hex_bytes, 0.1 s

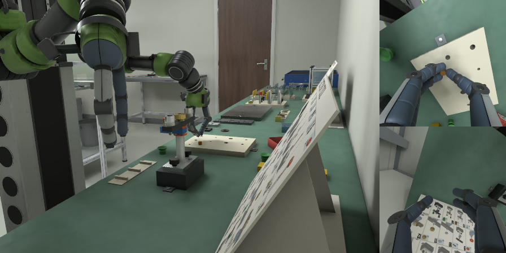R -113 101 423, 0 100 0, -12 0 99, 38, tips 0 -28 145, 12 27 147, -12 27 147. L 20 259 1033, -3 100 -2, 80 4 60, 2, tips 0 15 145, 12 -3 146, -12 -7 146. Base. Camera 313, -1 23 97, 100 3 0

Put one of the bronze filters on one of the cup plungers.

800800800800800800B30800800800800800800800800800800800800800800800FFF800800800800800800800800800800800800
